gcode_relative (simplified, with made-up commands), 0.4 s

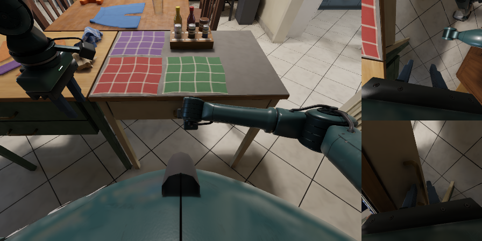R 531 -33 663, 57 1 -82, -82 -1 -57, 25. L 385 260 881, 0 0 -100, -100 0 0, 44. Base. Head 0 52. Camera 104 0 1180, 62 0 -79, 0 -100 0

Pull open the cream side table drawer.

T1 G91 G1 X0.0 Y0.0 Z0.0 A0.0 B0.0 C0.0 S17.3
